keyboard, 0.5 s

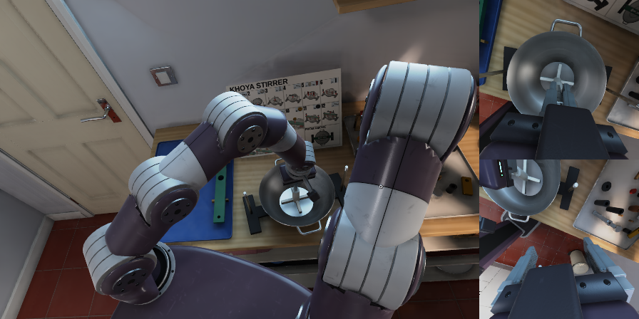R 215 665 368, 0 100 0, 81 0 58, 93. L 40 786 463, -5 97 25, 98 0 19, 13. Base. Camera 937, -14 80 58, 98 18 0

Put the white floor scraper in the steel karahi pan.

L> a1 f10 w2 x13
